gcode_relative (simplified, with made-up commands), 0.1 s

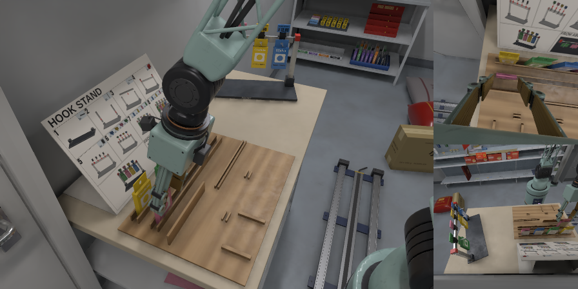R 601 27 956, 26 0 -97, 0 -100 0, 74. Base. Camera 293 427 1529, 31 -70 -64, -91 -42 1

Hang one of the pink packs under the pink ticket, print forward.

G91 G1 X-0.1 Y0.0 Z-0.5 A0.0 B0.0 C0.0 S51.5
